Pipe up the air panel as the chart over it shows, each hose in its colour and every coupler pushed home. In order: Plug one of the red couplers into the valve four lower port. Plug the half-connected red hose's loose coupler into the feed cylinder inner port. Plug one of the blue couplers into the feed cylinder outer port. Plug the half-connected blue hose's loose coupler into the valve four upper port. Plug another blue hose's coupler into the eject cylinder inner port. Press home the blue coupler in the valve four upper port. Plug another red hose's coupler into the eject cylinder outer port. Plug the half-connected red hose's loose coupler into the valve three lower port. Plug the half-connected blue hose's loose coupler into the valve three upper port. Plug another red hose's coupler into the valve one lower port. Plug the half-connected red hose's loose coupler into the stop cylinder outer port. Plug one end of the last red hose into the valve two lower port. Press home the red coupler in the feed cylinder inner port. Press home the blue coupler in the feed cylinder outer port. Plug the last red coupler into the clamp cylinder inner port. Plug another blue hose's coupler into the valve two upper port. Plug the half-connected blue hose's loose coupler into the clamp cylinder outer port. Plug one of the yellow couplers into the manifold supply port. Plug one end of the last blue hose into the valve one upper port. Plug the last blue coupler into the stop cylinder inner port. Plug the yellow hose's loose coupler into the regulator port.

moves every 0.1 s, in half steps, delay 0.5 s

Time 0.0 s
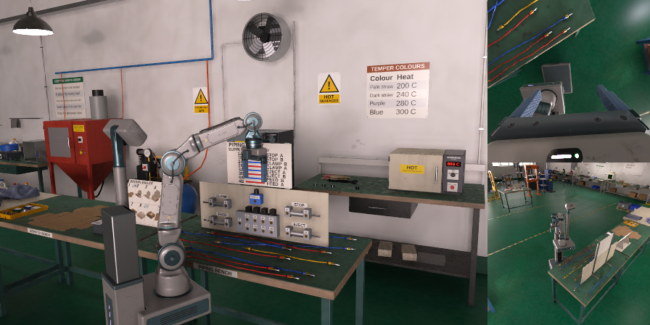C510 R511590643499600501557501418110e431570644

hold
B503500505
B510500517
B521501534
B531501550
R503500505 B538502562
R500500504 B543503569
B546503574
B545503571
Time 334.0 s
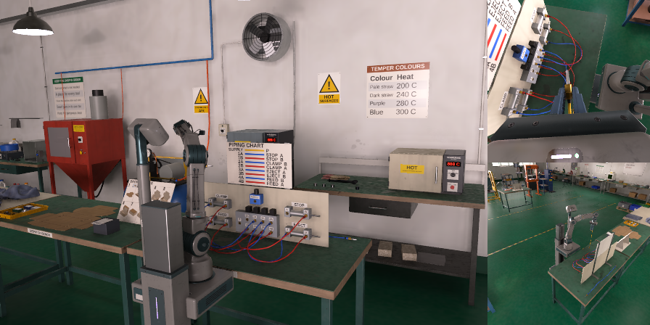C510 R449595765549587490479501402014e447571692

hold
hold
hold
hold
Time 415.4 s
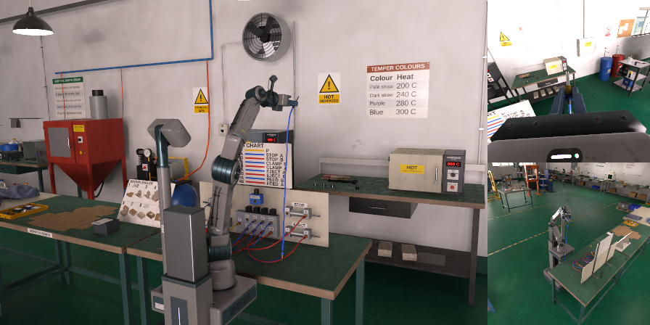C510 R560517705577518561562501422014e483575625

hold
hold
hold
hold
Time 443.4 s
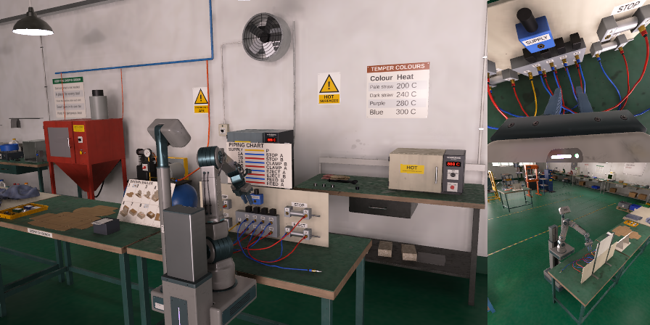C510 R507648773534587537572501431029e464571673

R567498421499530498500
R569502420499530498500e528508455
R570506416500530500500
R572512412500528500500
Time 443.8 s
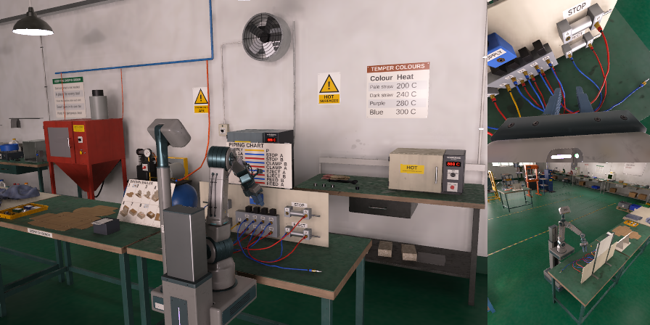C510 R522646756541587529557501418032e476570660

R570516413500530500505e510504468
R569520417500530500500
R569526420499530498497
R565530423499530498500e493500501
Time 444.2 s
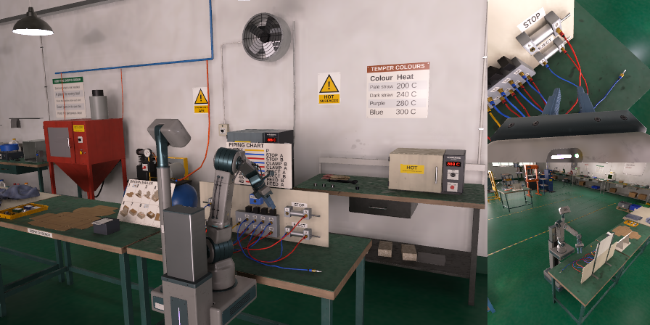C510 R536646739546587520538501408033e484571649

R561534424497530500500
R560538425500528500500
R555546426500528500500e484492543
R549552431500528500500e482492565
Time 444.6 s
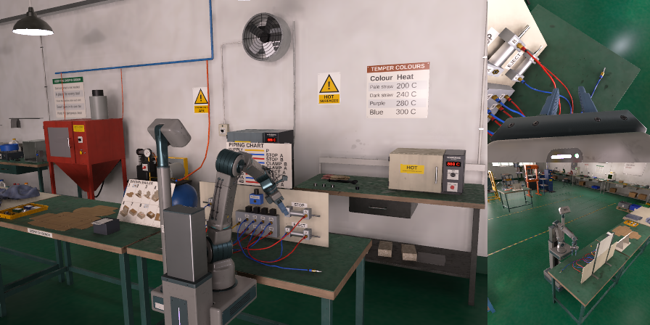C510 R551650721549587510518501402037e487572641

R538546449500522500500e491494560
R524534466499514498500
R518532474500510500500
R519534476500510500500
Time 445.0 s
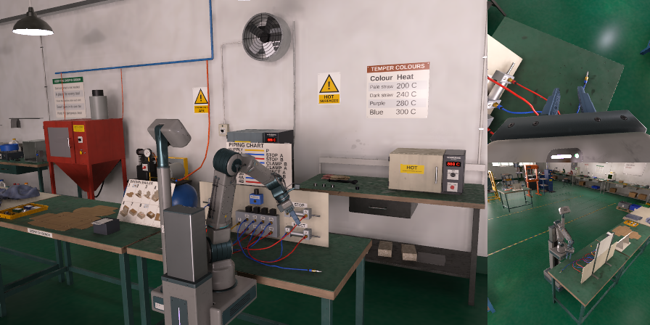C510 R564657706550587499497501400035e484571644

R519542476500510500500
R516564476500512500500
R515588477500512500500
R513600484500510500500
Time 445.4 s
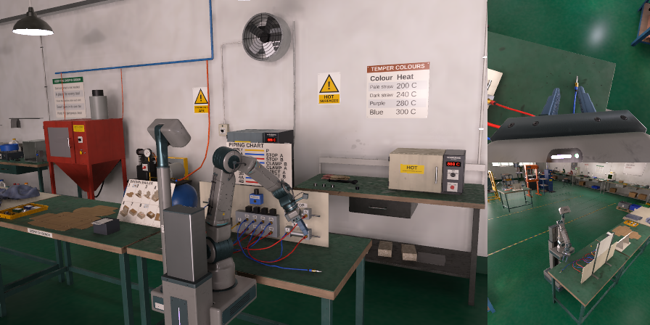C510 R571666696549587492483500402035e484570653

R508594493499508498500
R500582497
R496566498502502499500
R496546498
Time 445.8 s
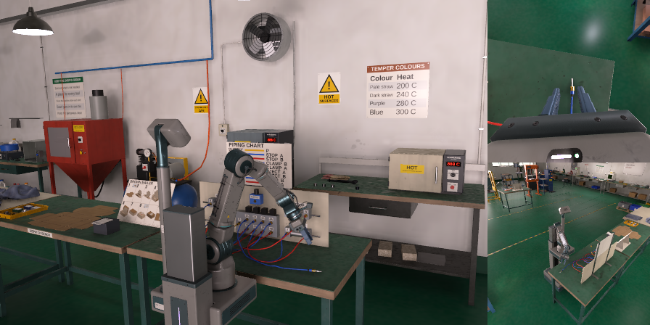C510 R575678690548587488474500403035e496573648

R498526501
R500512500
hold
hold
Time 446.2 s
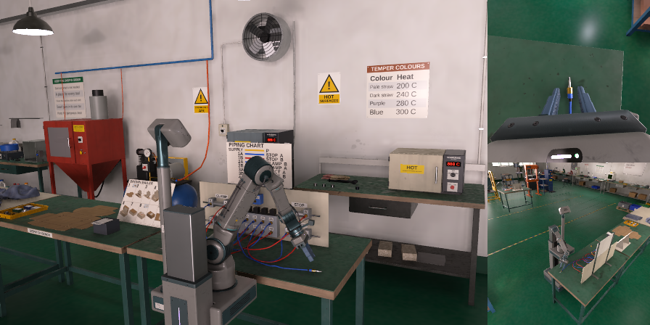C510 R576697689548586485470500405035e515582646

hold
R500510500
R502520499
R500526497498502501500e531522490
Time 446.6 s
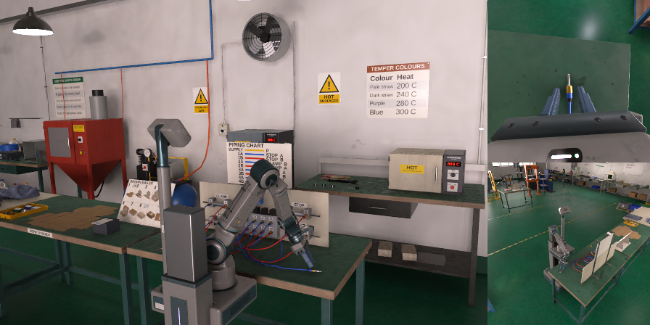C510 R576702689548587486470501405035e521585646

R500524497
R499522498
R500518500
R500512500
hold
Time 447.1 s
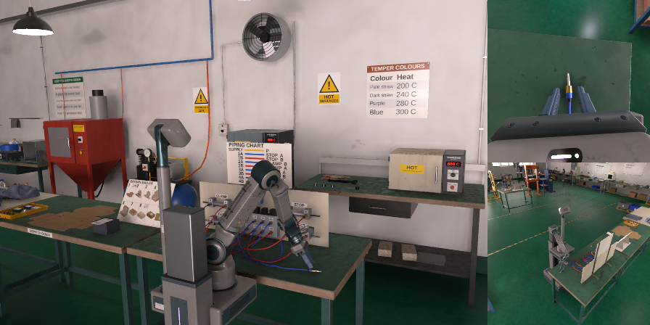C510 R576704689548587486470501405035e523586646

hold
R498500501500500500466
hold
hold
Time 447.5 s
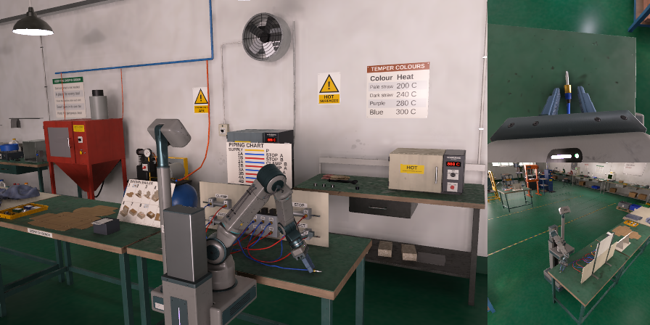C510 R576708688547587485469500405035e528590645

hold
hold
hold
R500486500
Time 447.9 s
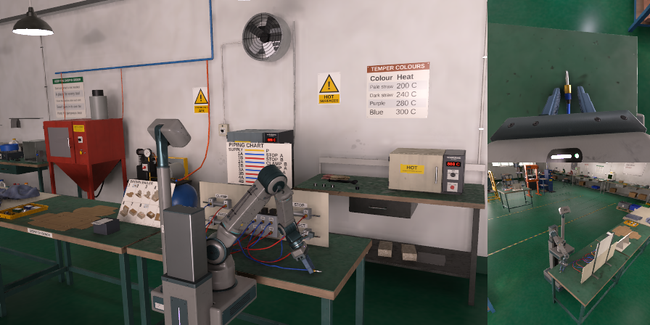C510 R576709688548587485469500405020e529591645

R501472502
R501454502502498499500
R500438503500494500500
R494418502500492500500
R490404506500488500500
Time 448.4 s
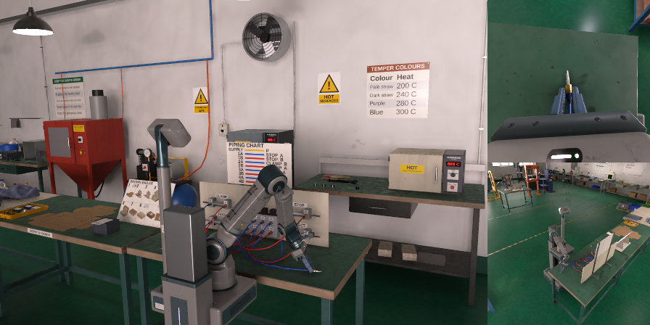C510 R576709688547587485469500405014e529591645

R488398508500486500500
R488402508500482500500
R488414513500482500500
R489428518500480500500e416476519
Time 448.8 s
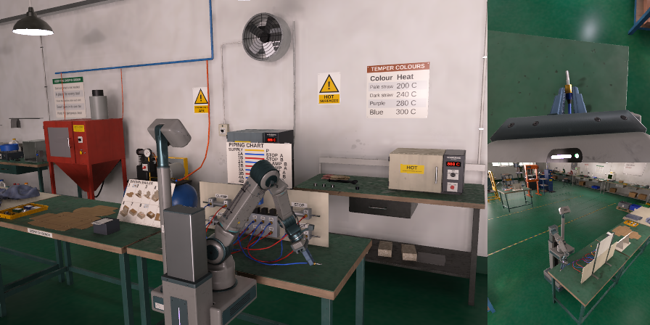C510 R576698689548587486472500404014e521585644

R488436523500478500500e441486498
R479438531501472502500
R471438540501468502500e500512423
R466442550500464500500
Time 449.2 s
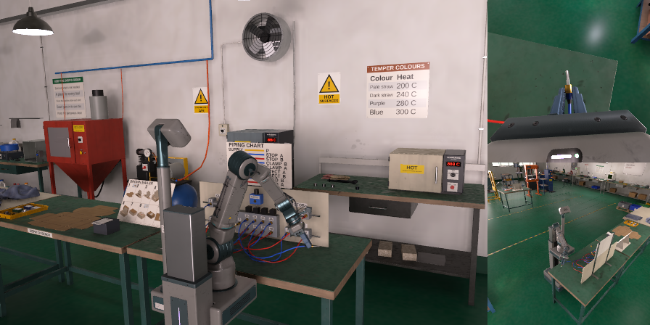C510 R573677690549587492482501402014e499575644

R463452555499462498500
R461462559500464500500
R461470562501464502500e526514472
R461480565500462500500
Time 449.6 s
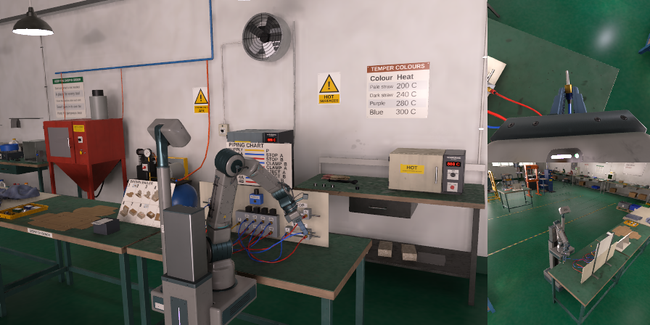C510 R569664696550587501500501400014e486572642

R459486566500462500500e530510492
R459490569500464500500
R463492574501464502500
R466500580501464502500e533504527
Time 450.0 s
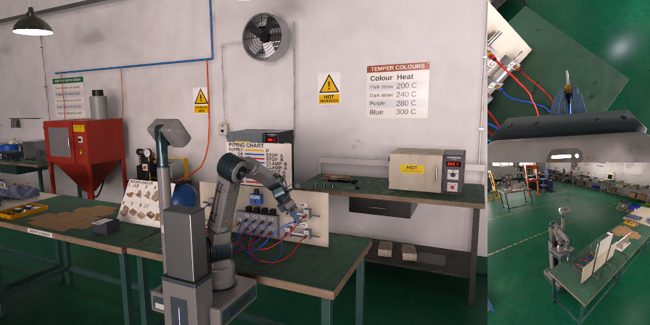C510 R561654707548587513526501403014e489575630

R468508585500462500500
R473520589500464500500
R482530592500466500500e543504563
R490540596500470500500
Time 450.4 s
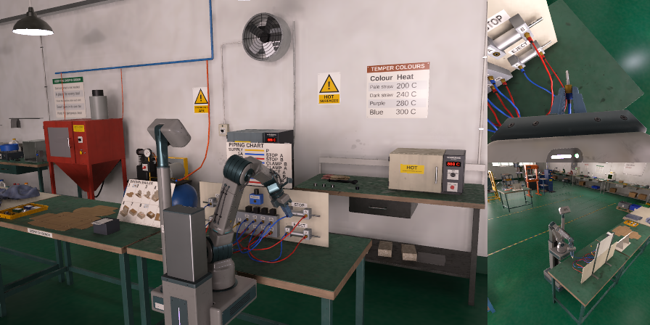C510 R553651722543587526551500414014e495577629

R498546596501472502500e567522572
R504546594503476500500
R509542587503480500500
R514532575500486500500
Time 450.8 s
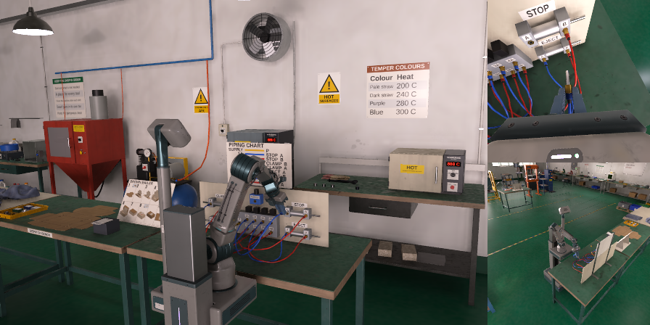C510 R547654739535587536571500430014e501577637

R518522561500492500500
R518514540
R514506522
R506500510502500499500
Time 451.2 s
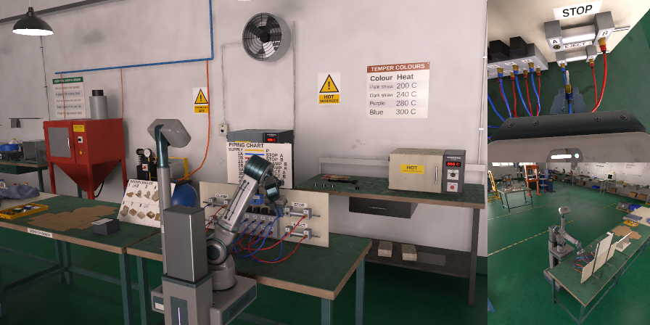C510 R547663759527587542583501445014e514581652

hold
hold
hold
R504496502497498503500
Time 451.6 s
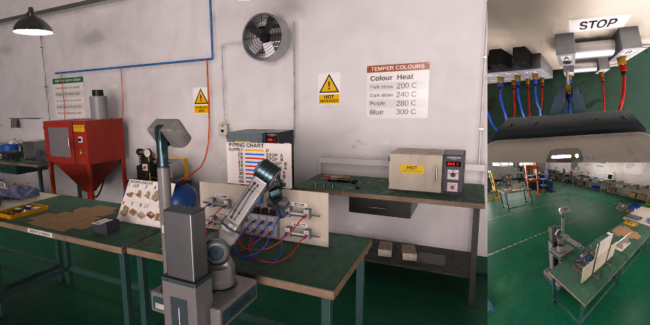C510 R550668770524587543586501450014e524587663

R507494502493498504500
R507494505493498504500
hold
R503498503
R503502503
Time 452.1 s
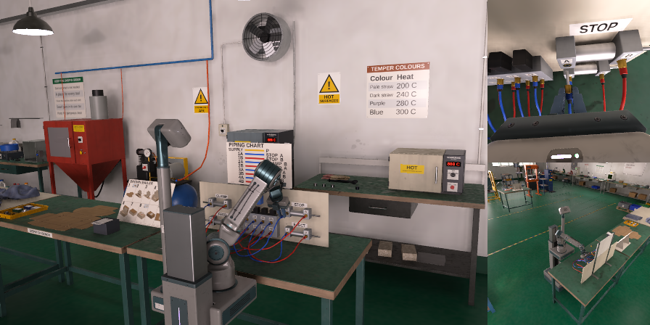C510 R551668771525587544586501450014e525588664

R504502505
R502500506
R502500506
R502500506
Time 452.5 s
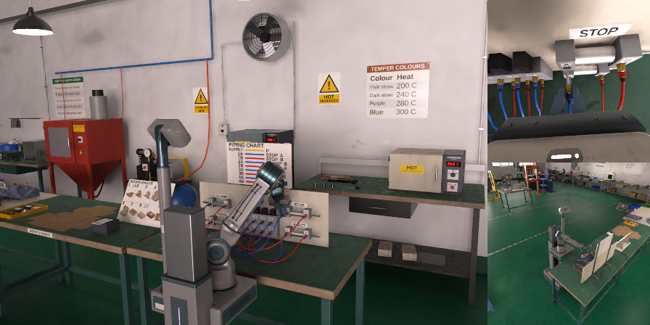C510 R552666772522589541587501451014e528590665

R504500507
R505500506
R505500506
R505498506
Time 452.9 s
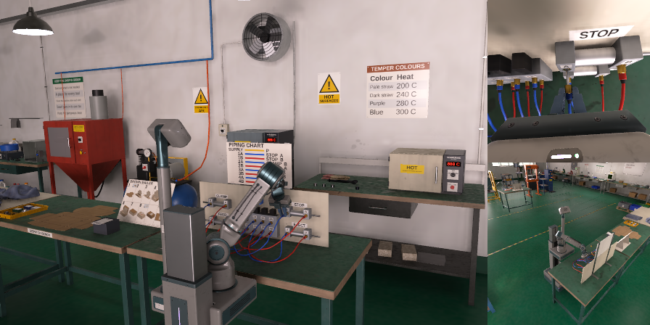C510 R552667773522589540587501451014e528591666

hold
hold
hold
R503498503
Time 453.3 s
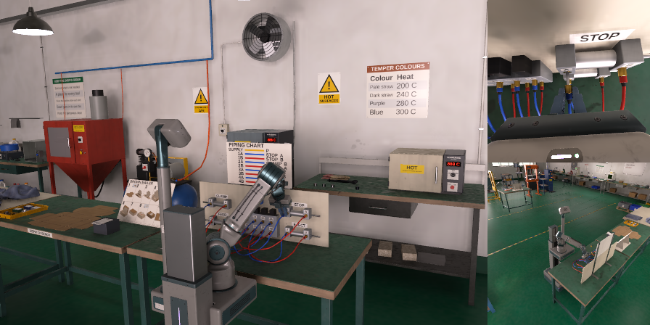C510 R553667774522589540587501451014e529591667

R505498506
R506498510
R508498509
R506498510
